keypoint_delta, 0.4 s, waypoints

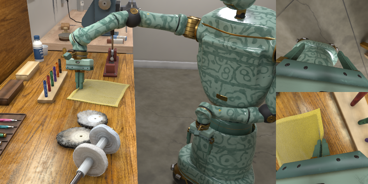R -233 526 1081, 0 95 -31, -98 7 20, 4. L 351 847 1099, 0 100 0, -73 0 69, 110. Camera 1343, 2 45 89, 100 -5 0

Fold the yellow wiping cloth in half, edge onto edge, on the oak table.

R509485497492503506500501504 L500500500
